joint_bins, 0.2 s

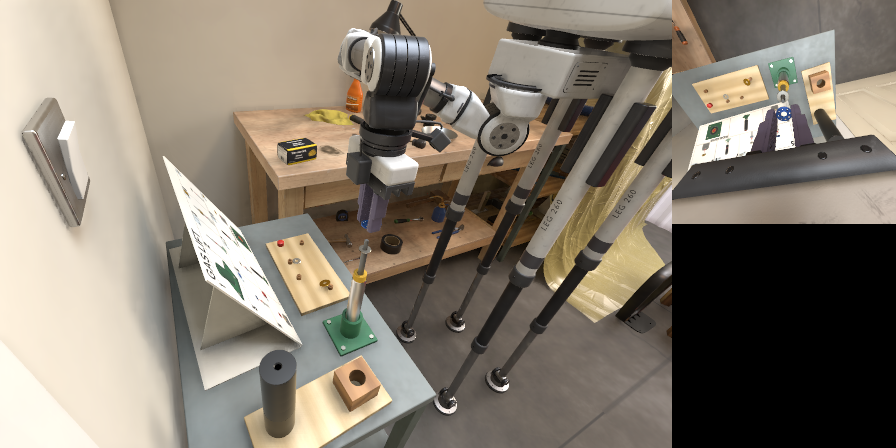R joints 30 108 -79 106 -70 95 -109, 656 207 305, 0 0 -100, -14 99 0, 21. Torso joints 628. Camera 860 576 593, -30 -75 -59, -95 31 9

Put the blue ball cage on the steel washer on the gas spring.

129 126 126 131 126 126 129 1 128
